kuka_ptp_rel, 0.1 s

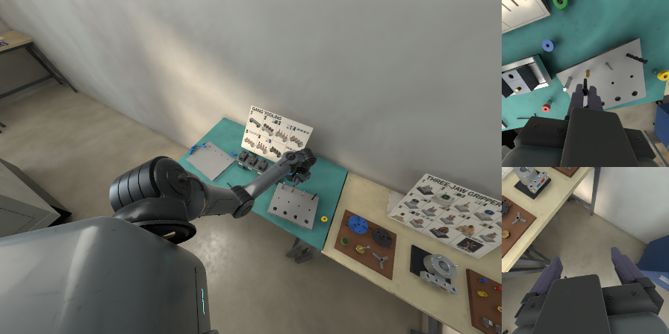R joints -3 11 -4 112 1 -71 8, 531 -294 1105, 61 -11 -79, -4 -99 11, 94. L joints 22 9 26 70 -27 -94 18, 521 445 1008, 0 0 -100, 32 -95 0, 12. Torso joints 679. Base. Head 76 56. Camera 177 69 1801, 14 55 -83, 97 -24 0

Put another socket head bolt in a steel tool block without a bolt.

L: PTP_REL {A1 -0.13, A2 0.03, A3 0.44, A4 0.37, A5 1.72, A6 -0.28, A7 1.90}
L: GRIP(0.0)
